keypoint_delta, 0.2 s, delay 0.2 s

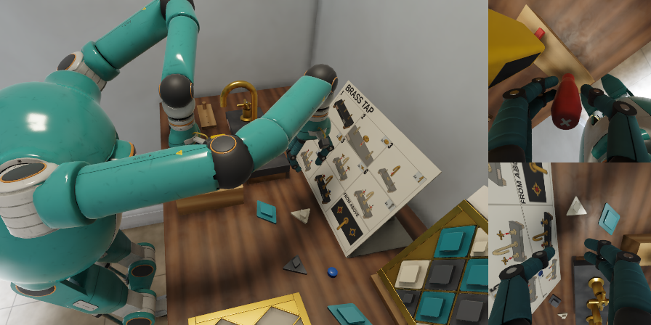R 159 542 628, 0 100 0, -97 0 -22, 44, tips 0 -31 146, 12 30 147, -12 30 147. L -155 550 615, -1 100 2, -55 1 -83, 33, tips 0 26 145, 12 -25 146, -12 -25 146. Base. Camera 692, -1 65 76, 100 2 0

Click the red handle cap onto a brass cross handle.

R500500500496501499504501501t500500500i500500500m500500500 L501519502499500495502501504t500500500i500500500m500500500 B500500500
